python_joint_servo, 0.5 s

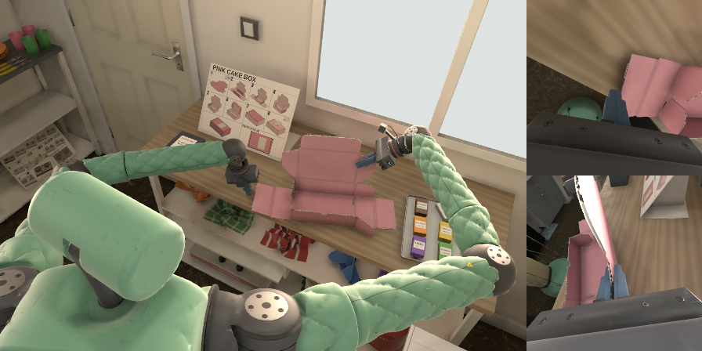R joints 67 66 -70 79 131 -76 -82, 823 -499 167, 6 77 -64, 100 -8 0, 3. L joints 72 21 -84 96 73 -78 72, 759 -114 52, 6 -21 -98, -4 -98 20, 0. Torso joints 719. Base. Camera -230 -282 1136, 70 8 -71, 10 -99 -1
right.servo_j([1.173, 1.155, -1.216, 1.386, 2.285, -1.326, -1.423])
right.gripper.move(0.003)
left.servo_j([1.262, 0.364, -1.472, 1.673, 1.271, -1.366, 1.259])
left.gripper.move(0.000)
torso.move(0.719)
base.move(0.000, 0.000, 0.000)

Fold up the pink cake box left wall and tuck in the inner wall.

right.servo_j([1.170, 1.153, -1.220, 1.383, 2.284, -1.328, -1.422])
right.gripper.move(0.000)
left.servo_j([1.209, 0.386, -1.466, 1.671, 1.238, -1.275, 1.243])
base.move(0.000, 0.000, 0.001)
